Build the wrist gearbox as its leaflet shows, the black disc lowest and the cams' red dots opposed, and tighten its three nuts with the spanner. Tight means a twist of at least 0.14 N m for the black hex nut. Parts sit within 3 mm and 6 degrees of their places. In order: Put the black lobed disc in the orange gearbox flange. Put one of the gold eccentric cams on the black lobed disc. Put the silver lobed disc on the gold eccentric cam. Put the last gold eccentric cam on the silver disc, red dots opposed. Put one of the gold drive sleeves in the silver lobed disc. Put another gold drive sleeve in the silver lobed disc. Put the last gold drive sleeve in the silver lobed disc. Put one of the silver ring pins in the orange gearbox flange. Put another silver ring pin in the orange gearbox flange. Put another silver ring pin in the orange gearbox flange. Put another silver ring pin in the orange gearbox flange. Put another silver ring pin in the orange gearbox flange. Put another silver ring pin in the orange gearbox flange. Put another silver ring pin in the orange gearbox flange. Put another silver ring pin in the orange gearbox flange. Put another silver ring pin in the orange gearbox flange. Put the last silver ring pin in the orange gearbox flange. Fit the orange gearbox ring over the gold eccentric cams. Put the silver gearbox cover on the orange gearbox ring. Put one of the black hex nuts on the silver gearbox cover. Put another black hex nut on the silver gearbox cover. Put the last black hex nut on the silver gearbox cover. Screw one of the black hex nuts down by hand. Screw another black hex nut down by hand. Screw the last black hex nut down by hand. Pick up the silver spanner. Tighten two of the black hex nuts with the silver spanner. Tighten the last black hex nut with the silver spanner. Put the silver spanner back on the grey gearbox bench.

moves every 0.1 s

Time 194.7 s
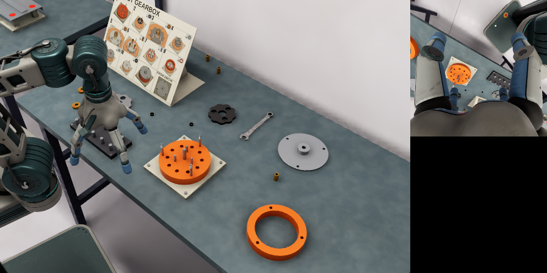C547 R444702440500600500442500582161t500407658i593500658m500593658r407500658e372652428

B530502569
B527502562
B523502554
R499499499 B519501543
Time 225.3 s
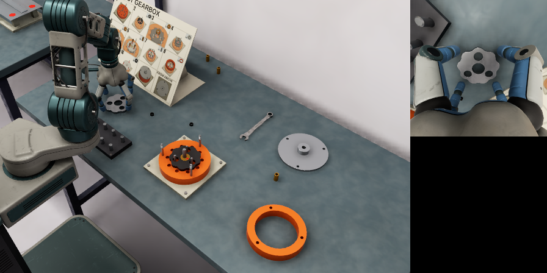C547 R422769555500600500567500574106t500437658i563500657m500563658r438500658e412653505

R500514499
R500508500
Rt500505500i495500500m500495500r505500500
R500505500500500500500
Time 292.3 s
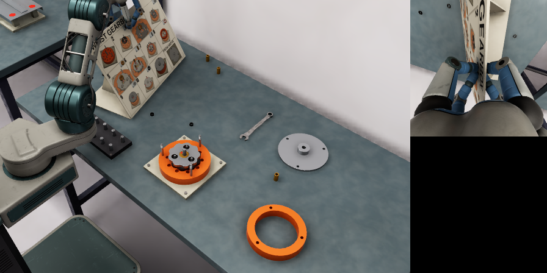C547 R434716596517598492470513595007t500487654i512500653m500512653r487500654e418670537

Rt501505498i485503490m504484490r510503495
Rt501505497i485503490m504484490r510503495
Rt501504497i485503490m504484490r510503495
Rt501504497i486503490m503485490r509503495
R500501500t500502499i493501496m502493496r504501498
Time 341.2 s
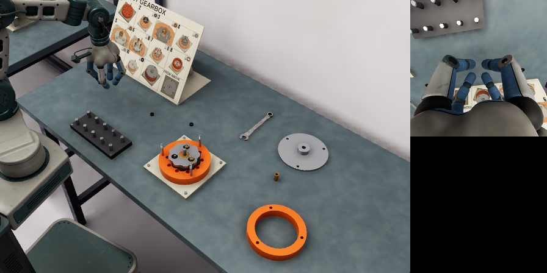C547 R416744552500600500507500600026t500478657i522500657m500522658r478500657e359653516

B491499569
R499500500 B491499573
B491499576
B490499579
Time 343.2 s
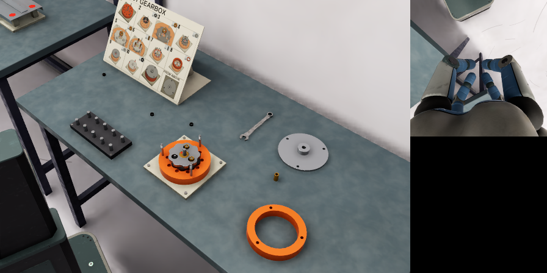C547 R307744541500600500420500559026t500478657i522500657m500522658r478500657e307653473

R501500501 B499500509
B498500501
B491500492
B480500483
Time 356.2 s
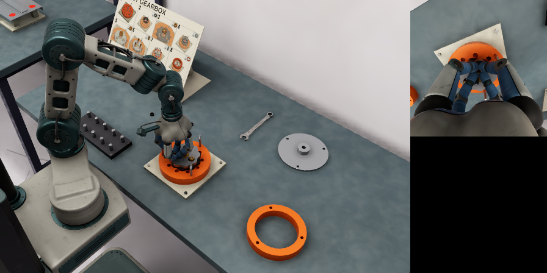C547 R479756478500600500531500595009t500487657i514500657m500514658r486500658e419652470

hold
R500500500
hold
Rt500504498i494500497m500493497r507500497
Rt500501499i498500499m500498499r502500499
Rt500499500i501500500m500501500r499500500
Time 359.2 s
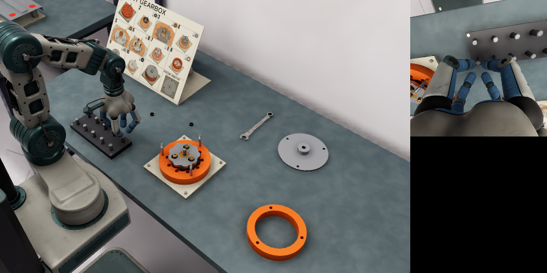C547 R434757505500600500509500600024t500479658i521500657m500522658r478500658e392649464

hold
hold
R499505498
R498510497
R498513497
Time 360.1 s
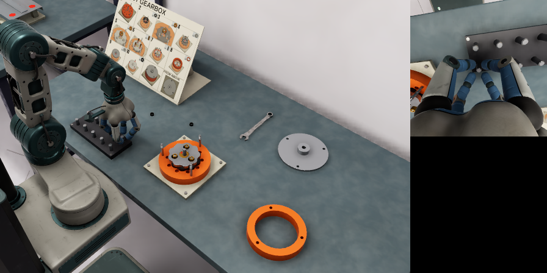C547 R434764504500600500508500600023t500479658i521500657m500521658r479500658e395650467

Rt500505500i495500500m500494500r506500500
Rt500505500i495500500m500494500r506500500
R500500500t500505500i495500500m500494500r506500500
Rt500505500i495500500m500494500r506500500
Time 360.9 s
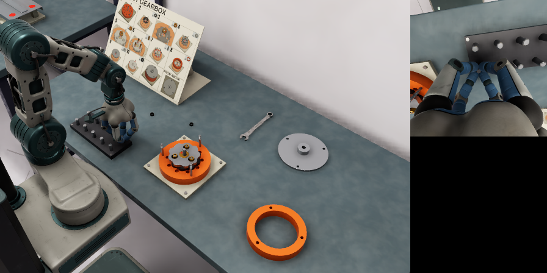C547 R433764504500600500508500600008t500487657i514500657m500513658r487500657e395650467

Rt500508496
hold
hold
hold
R500498500
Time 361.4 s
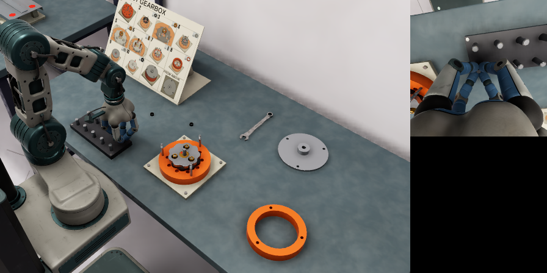C547 R433764504500600500508500600007t500487657i513500657m500513658r487500657e395650467

R500491500
R501482500
R504474498
R510471494500498501500
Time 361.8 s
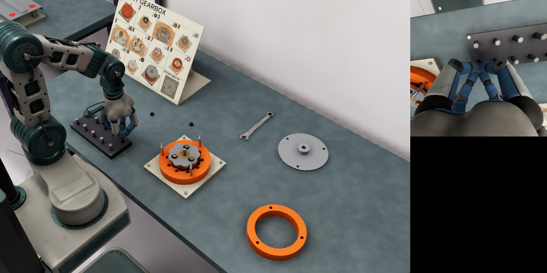C547 R434757504500600500508500600007t500487657i513500657m500513658r487500657e391649464

R522474488500494501500
R533478481499491500500
R542478477499490500500
R546477474500489500500
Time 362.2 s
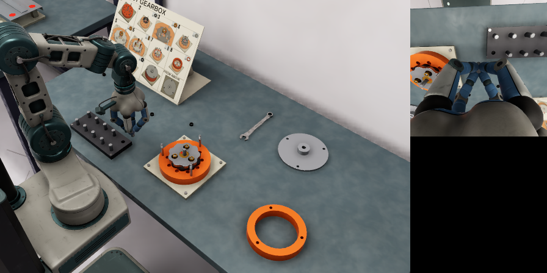C547 R446747497500600500497500600007t500487657i513500657m500513658r487500657e391649463

R549477472500488500500
R548480473499488500500
R542488476499490500500e527501506
R534498480500492500500
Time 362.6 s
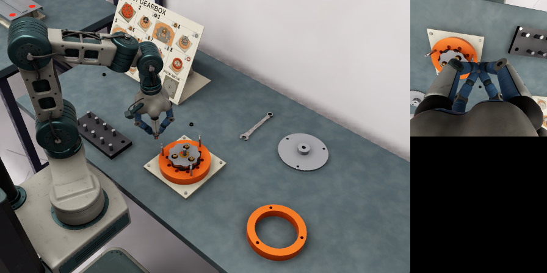C547 R466739486499600500481500598007t500487657i513500657m500513658r487500657e401649467

R520512486500494499500
R513524494
R505526498499499499500
R500521499
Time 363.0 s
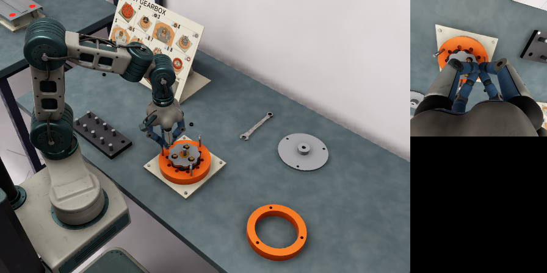C547 R473746481500600500475500597007t500487657i513500657m500513658r487500657e409650469

R499512501
R500504501
R500500500500500500500
hold
hold
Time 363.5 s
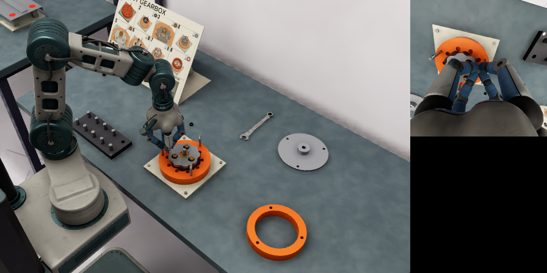C547 R472750481500600500475500597007t500487657i513500657m500513658r487500657e410651469

R499501500
R499503500
R499505500
R500506500
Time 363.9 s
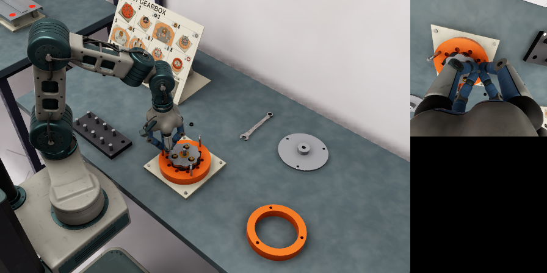C547 R472751481500600500475500597007t500487657i513500657m500513658r487500657e410651469

R500506500
R500506500
R500506500
R500506500
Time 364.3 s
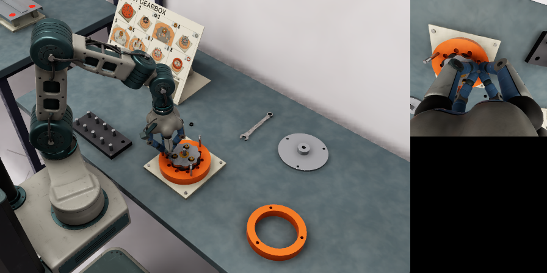C547 R472754481500600500475500597007t500487657i513500657m500513658r487500657e412651469

R500505500
R500505500
R500506500
R500506500
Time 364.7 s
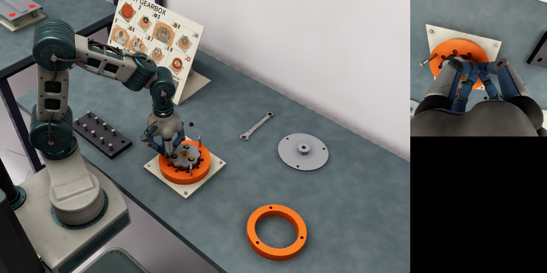C547 R472756481500600500475500597007t500487657i513500657m500513658r487500657e413651469

R500504500
hold
R500500500
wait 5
Rt500505498i493500497m500492496r507500497
Rt500501499i499500499m500499499r501500499
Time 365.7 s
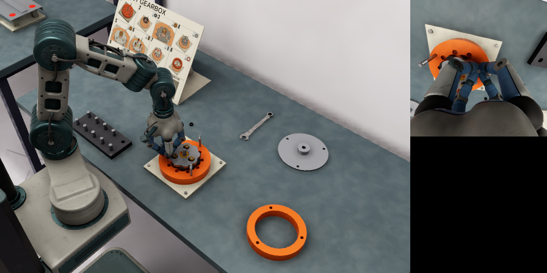C547 R472757481500600500475500597008t500487657i514500657m500513658r487500657e413652470

Rt500498500i502500500m500502500r498500500
Rt500496500i504500500m500504500r496500500
hold
hold
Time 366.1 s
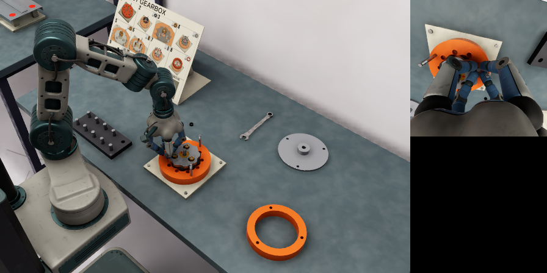C547 R472757482500600500475500597015t500483657i517500657m500517658r484500657e413652470

Rr498500500
Rt500499500i499500500
R500496500
R500487500
R499477500i501500500m500501500
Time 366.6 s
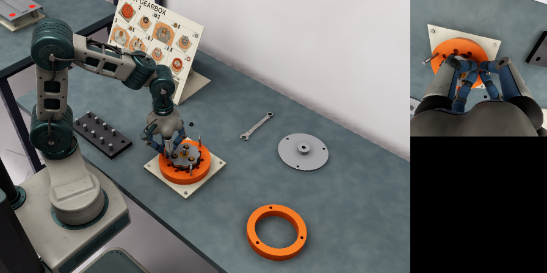C547 R472754482500600500475500597016t500482657i517500657m500517658r483500657e412651469

R496470501i501500500
R490472503t500496500i504500500m500504500r496500500
R478484507500501500500i504500500
R465498510500502501500
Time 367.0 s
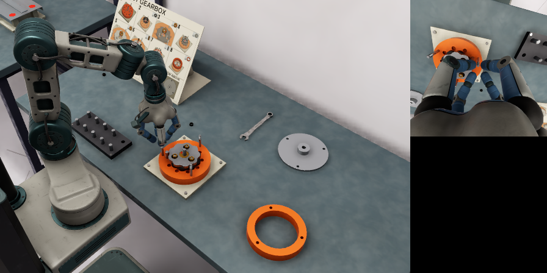C547 R466744484501600500476500597023t500479657i520500657m500520658r480500657e403650467

R454508514500502501500
R447514516500503500500
R443518517500503500500
R444519516500502501500
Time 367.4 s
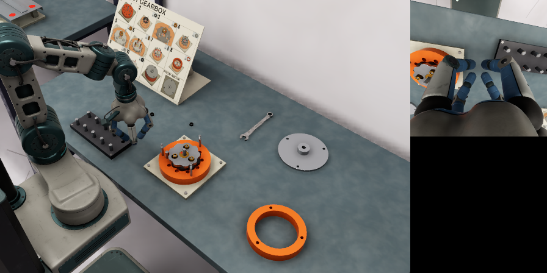C547 R446749490501600500479500598024t500478657i521500657m500521658r479500657e389649462

R449517515500502501500
R458514513500502500500
R469511509e495500488
R481507506501501501500e499501492
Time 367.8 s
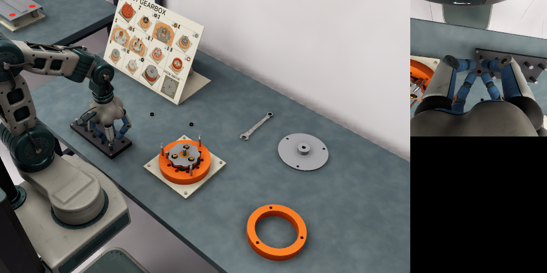C547 R427756495500600499482501598024t500478657i521500657m500521658r479500657e383649456

R491503502
hold
hold
hold
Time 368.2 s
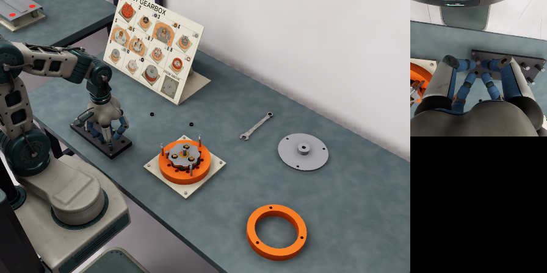C547 R425756496500600500483500598024t500478657i521500657m500521658r479500657e383650455

hold
hold
R499505498
R499510496
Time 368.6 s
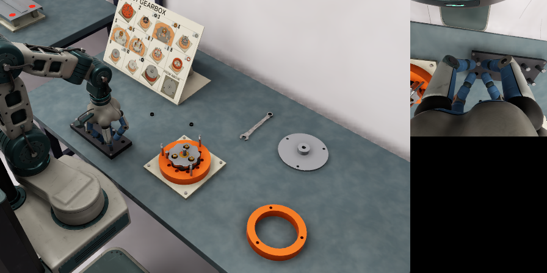C547 R425758495500600500483500598024t500478657i521500657m500521658r479500657e383650455

R499513496
R500514498
R500513499
R500511500t500505500i496500500m500494499r505500500
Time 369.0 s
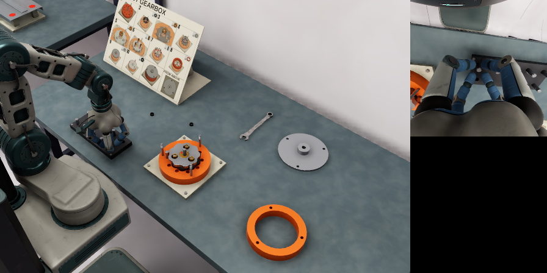C547 R425763495500600500483500598024t500478657i521500657m500521658r479500657e386650457

R500506500
Rt500505500i496500500m500494500
Rt500505500i495500500m500495500r505500500
Rt500505500m500496500r505500500
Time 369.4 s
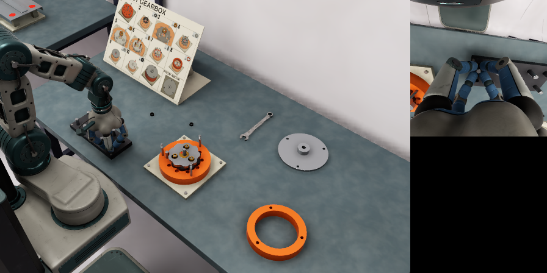C547 R425764495500600500483500598011t500485658i516500657m500514658r485500657e387650458

Rt500505500i495500500m500495500r505500500
Rt500500499i495500500m500499500r505500500
Rt500503498i496500498m500495497r504500498
Rt500506496i492500495m500491494r508500495
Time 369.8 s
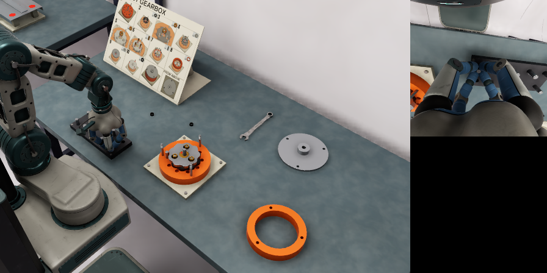C547 R425764495500600500483500598009t500486657i514500658m500514658r487500658e387650458

Rt500509495i488500492m500486492r512500492
Rt500508496m500487493
Ri489500494
Rt500507497r511500494
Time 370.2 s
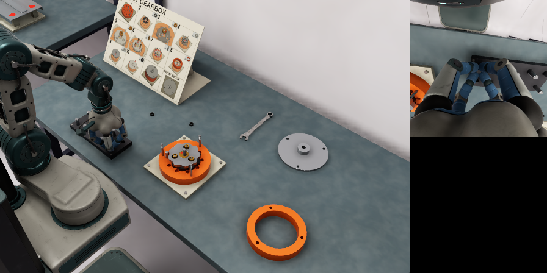C547 R425764495500600500483500598007t500487657i513500657m500513657r487500657e387650458

hold
R500498500
R500490500
R501481500
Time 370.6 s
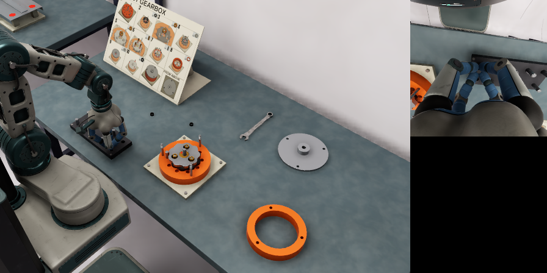C547 R425762495500600500483500598007t500487657i513500657m500513657r487500657e386650457

R505474498
R513472496500501500500e494499489
R528475493500503500500e503500499
R542480489499504500500e512501510
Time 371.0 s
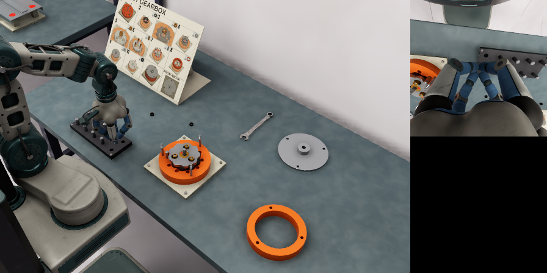C547 R433750492500600501485499599007t500487657i513500657m500513657r487500657e383649454

R553481485499505500500e518501515
R556480479500506500500
R555479473500506500500
R554481471500506500500
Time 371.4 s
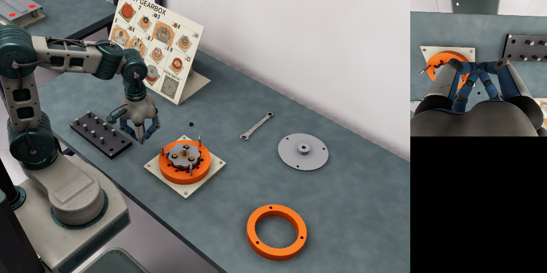C547 R456742483500600500493500600007t500487657i513500657m500513657r487500657e392650460

R550487473499506500500
R544495475499505500500
R532508483500504499500
R520520490
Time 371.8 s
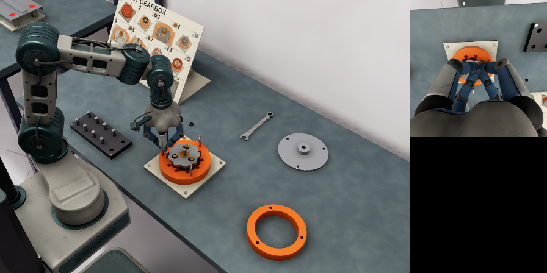C547 R473742474500600500500500600007t500487657i513500657m500513657r487500657e405651465

R508524495500501499500
R502522498
R499513500
hold
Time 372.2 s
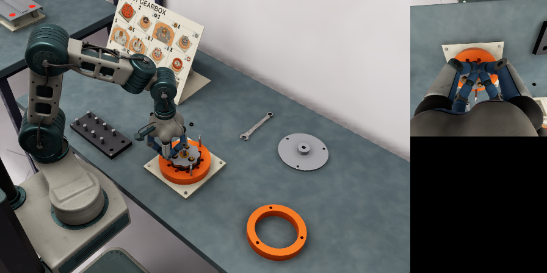C547 R474750473500600500501500600007t500487657i513500657m500513657r487500657e410652465

hold
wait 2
R500501500
R500504500
R500506500
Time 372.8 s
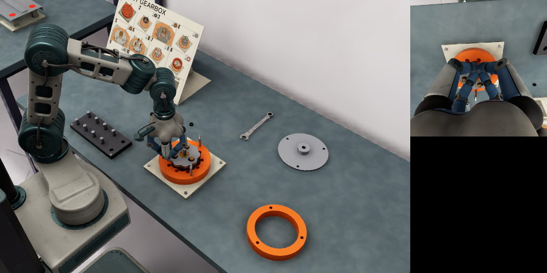C547 R474750473500600500501500600007t500487657i513500657m500513657r487500657e410652465

R500506500
R500505500
R500505500
R500506500
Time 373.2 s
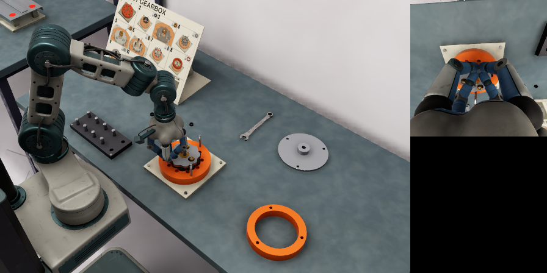C547 R474753473500600500501500600007t500487657i513500657m500513657r487500657e411652465

R500506500
R500506500
R500505500
R500505500
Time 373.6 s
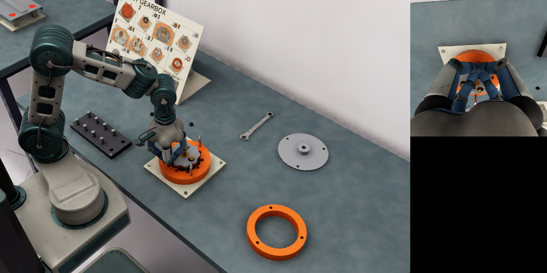C547 R474755473500600500501500600007t500487657i513500657m500513657r487500657e413653465

R500506500
hold
hold
R500500500
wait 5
Rt500504499i493500497m500493497r507500497
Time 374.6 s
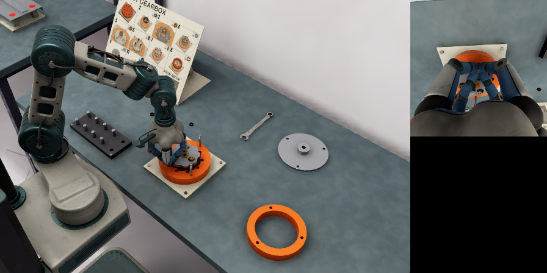C547 R474757473500600500501500600007t500487657i513500657m500513657r487500657e413653466

Rt500501500i499500500m500499500r501500500
Rt500498500i502500500m500502500r498500500
Rt500497500i503500500m500503500r497500500
Rt500498499i502500499
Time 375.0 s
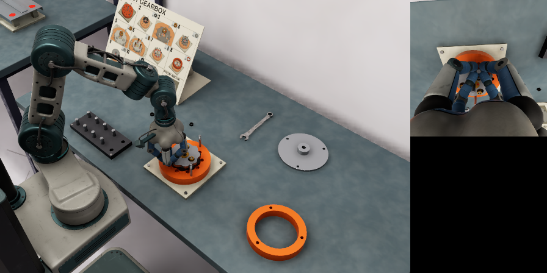C547 R474757473500600500501500600011t500485657i516500657m500515657r486500657e413653466

hold
hold
Rm500502500r499500500
R501497500r498500500
